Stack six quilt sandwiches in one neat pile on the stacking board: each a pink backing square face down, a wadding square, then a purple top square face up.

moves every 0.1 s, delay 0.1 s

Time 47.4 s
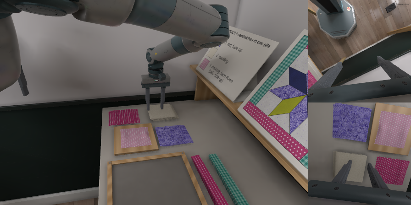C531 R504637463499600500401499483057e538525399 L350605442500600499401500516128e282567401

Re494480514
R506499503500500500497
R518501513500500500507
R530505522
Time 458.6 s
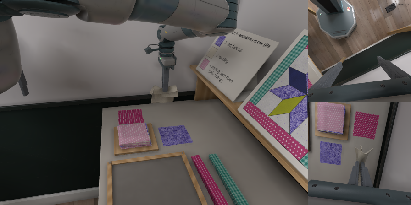C531 R515616472500600500483500599007e543519397 L350605442500600499401501516128e282568401

hold
hold
hold
R491498491500501500500
R481498483500503500500
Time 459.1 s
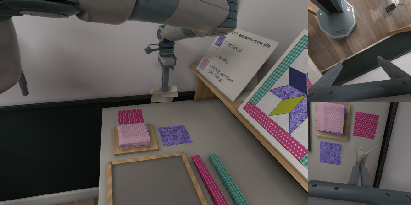C531 R514616472500600500483500599007e543519397 L350605442500600499401501516128e282568401

R472497475500505499500
R466496470501506499500
R462496467501506500500
R459497464500506500500e504499495
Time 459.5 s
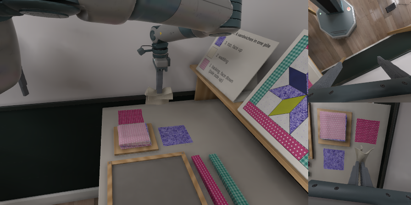C531 R505615464501600501489499599007e545519394 L350605442500600499401501516128e282568401

R457498462
R455500460500503501500
R452503459
R451508459500501501500
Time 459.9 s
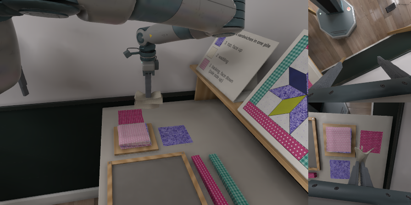C531 R491615452501600501493499600007e546519392 L350605442500600499401501516128e282568401

R456513462
R464518467
R478523475
R489526481
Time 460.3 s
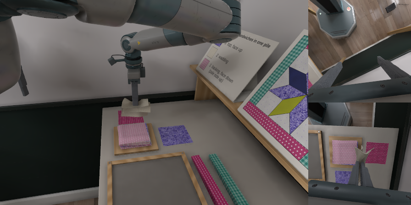C531 R479620441501600501493499600007e544524393 L349605442500600499401501516128e282568401

R496524483499500500500
R499520481497500500500
R500515477495500500500e499505499
R501512474493500500500
